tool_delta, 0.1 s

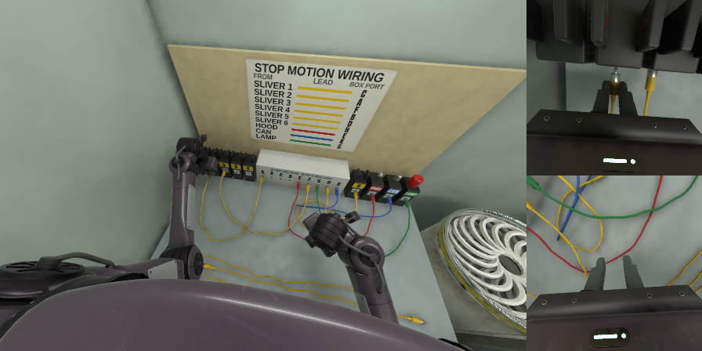R 177 579 200, 16 94 29, 52 17 -84, 27. L -235 610 490, 5 97 25, 98 0 -19, 13. Base. Head 10 52. Camera 679, 0 79 61, 100 0 0

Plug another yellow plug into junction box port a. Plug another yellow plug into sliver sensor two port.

R505533503492501514500 L500500500500500500487 B500500500
